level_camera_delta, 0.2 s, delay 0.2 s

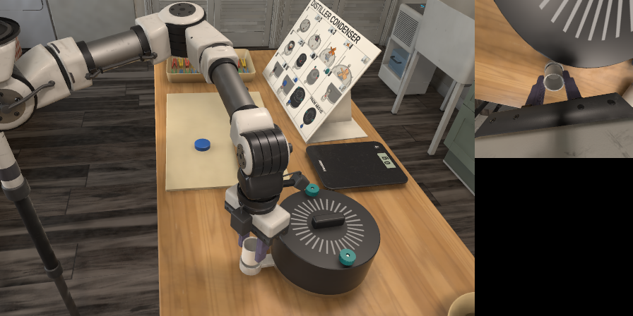R 56 574 445, 0 100 0, 67 0 -75, 34. Base. Camera 632, 3 63 77, 100 -5 0

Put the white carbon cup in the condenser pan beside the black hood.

R500511500500500500466
